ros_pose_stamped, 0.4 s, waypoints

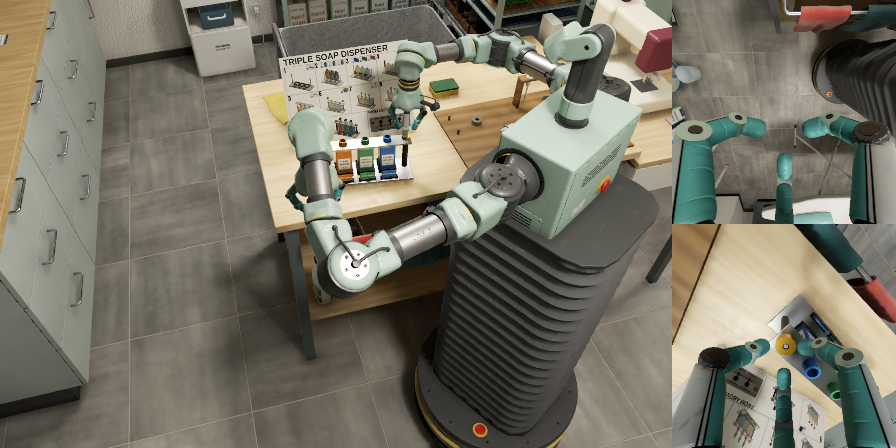R 519 -54 155, 0 0 -100, 36 93 1, 37, tips 0 -27 147, 23 13 147, -23 13 147. L 321 460 314, 0 0 -100, 0 -100 0, 44, tips 0 30 132, 26 -15 133, -26 -15 133. Base. Camera -363 997 1231, 51 -44 -74, -68 -73 -4
right_pose: {position: {x: 0.5190, y: -0.0542, z: 0.1545}, orientation: {x: 0.183, y: 0.983, z: 0.003, w: 0.001}}
right_gripper: {position: 0.0370}
right_thumb: {thumb_x: 0.0000, thumb_y: -0.0271, thumb_z: 0.1467}
right_index: {index_x: 0.0226, index_y: 0.0132, index_z: 0.1465}
right_middle: {middle_x: -0.0227, middle_y: 0.0130, middle_z: 0.1468}
left_pose: {position: {x: 0.3211, y: 0.4600, z: 0.3142}, orientation: {x: 1.000, y: -0.002, z: 0.000, w: 0.001}}
left_gripper: {position: 0.0440}
left_thumb: {thumb_x: 0.0000, thumb_y: 0.0300, thumb_z: 0.1323}
left_index: {index_x: 0.0261, index_y: -0.0147, index_z: 0.1326}
left_middle: {middle_x: -0.0263, middle_y: -0.0146, middle_z: 0.1328}
base: {forward: 0.0000, left: 0.0000, turn_left: 0.000}

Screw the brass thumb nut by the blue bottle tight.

right_pose: {position: {x: 0.5172, y: -0.0543, z: 0.1540}, orientation: {x: -0.001, y: 1.000, z: 0.002, w: 0.000}}
right_gripper: {position: 0.0419}
right_thumb: {thumb_x: 0.0000, thumb_y: -0.0287, thumb_z: 0.1467}
right_index: {index_x: 0.0252, index_y: 0.0145, index_z: 0.1466}
right_middle: {middle_x: -0.0253, middle_y: 0.0146, middle_z: 0.1469}
left_pose: {position: {x: 0.3212, y: 0.4599, z: 0.3142}, orientation: {x: 1.000, y: -0.002, z: 0.000, w: 0.001}}
left_gripper: {position: 0.0437}
left_thumb: {thumb_x: 0.0000, thumb_y: 0.0295, thumb_z: 0.1323}
left_index: {index_x: 0.0262, index_y: -0.0148, index_z: 0.1325}
base: {forward: -0.0001, left: 0.0001, turn_left: 0.001}
